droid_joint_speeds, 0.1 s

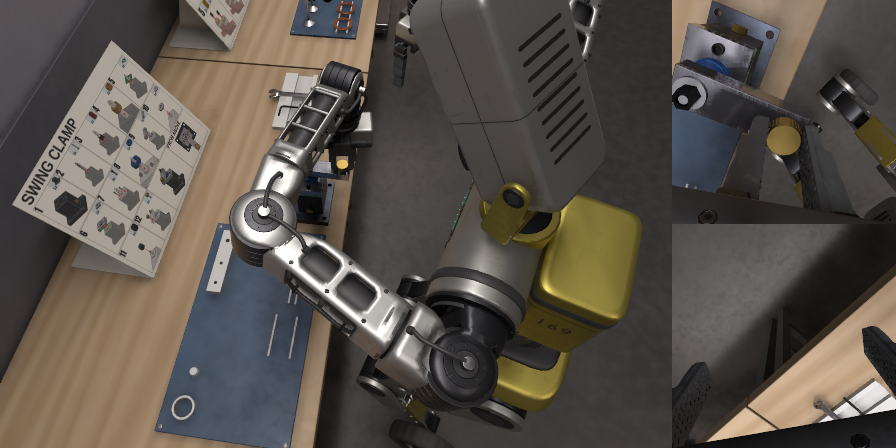R joints 0 103 20 122 -68 100 -130, 308 -360 234, 0 0 -100, 25 97 0, 110. L joints 101 -6 -91 83 -79 89 27, 363 -117 158, 0 0 -100, -89 -46 0, 23. Torso joints 347. Base. Camera 108 393 898, 24 -44 -87, -90 -44 -2

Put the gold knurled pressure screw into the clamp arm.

[0.00, 0.00, 0.00, 0.00, 0.00, 0.00, 0.00, 0.00, -0.10, 0.02, 0.11, 0.03, -0.11, 0.07, -2.21, 1.00, 0.000, 0.000, 0.000, 0.00]
